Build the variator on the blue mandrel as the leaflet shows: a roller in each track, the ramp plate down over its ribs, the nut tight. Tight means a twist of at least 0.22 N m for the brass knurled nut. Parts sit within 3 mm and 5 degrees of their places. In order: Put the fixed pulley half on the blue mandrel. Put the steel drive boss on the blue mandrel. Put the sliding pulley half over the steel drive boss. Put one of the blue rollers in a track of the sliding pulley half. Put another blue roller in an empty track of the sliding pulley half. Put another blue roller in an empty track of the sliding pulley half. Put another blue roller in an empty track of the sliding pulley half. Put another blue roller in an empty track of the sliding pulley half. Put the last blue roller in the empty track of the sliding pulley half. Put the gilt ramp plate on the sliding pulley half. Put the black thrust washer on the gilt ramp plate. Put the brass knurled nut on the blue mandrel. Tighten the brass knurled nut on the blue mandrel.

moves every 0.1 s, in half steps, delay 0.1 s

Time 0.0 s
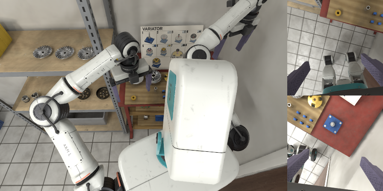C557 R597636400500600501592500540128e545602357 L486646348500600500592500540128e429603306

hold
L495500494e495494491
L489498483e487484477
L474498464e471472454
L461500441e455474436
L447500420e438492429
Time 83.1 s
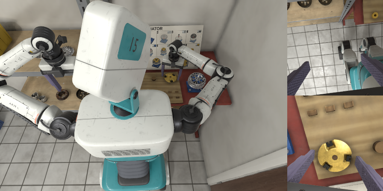C557 R542719432500600499405500532102e591651376 L419646357500600500600500505128e355613339

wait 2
R500498500500500500460
R500500500500500500460
R500500500500500500460
hold
R500500500500500500460
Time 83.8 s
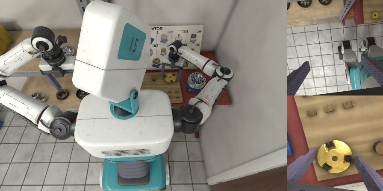C557 R542719432499600499405500532086e591651376 L419646357500600500600500505128e355613339

R500500500500500500490
R500500500500500500490
R500500500500500500490
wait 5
R500484500502500499500
R503464498
R515434493500508500490
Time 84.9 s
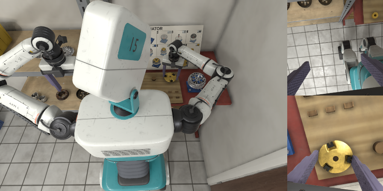C557 R543716432500600499405500532083e592650376 L419646357500600500600500505128e355613339

R534414485500518500490
R561406477500530500490
R586412467500542500500
R603426459498550501500
R610442456497552500500
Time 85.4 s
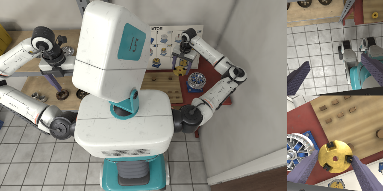C557 R561693425499600500420499560084e603642365 L419646357500600500600500505128e355613339

R607462458499552498500
R595482463499550498500
R569508474499536498500
R540530483499520498500
R517534492500510500500
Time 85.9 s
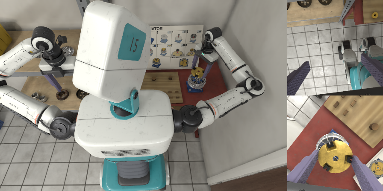C557 R582691416500600499448500585084e612642350 L419646357500600500600500505128e355613339

R503522498
R500510500500500500500
hold
hold
hold
R499500498500498500500
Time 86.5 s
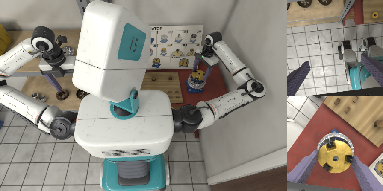C557 R583694416499600499449500586084e612643349 L419646357500600500600500505128e355613339

R499504498500496500500
R502506499
R502508499
R500510500
R500510500
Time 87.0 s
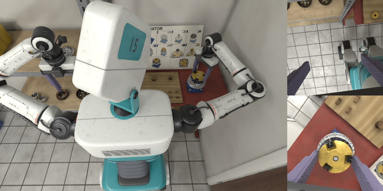C557 R583696415499600499448500585084e612643349 L419646357500600500600500505128e355613339

R500510500
R500510500
R498510501
R498510501
R498508501
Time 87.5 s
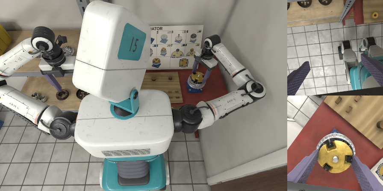C557 R583699416500600499448500585084e612644348 L419646357500600500600500505128e355613339

R498508501
R498506501
hold
hold
R498500501500498500500
hold
